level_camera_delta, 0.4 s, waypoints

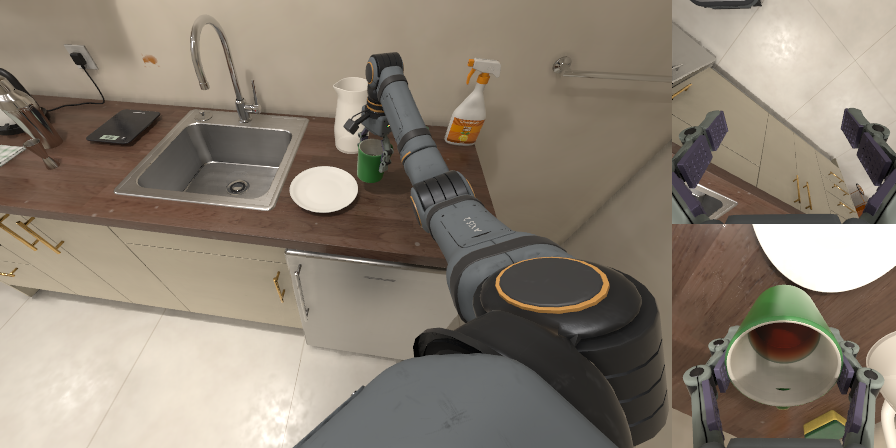R 103 471 636, 0 100 0, -58 -1 81, 76. L -478 318 1, 0 100 0, -80 0 -60, 106. Camera 574, 0 76 65, 100 0 0

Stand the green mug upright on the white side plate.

R395500485500513500488 L500500499500500500500
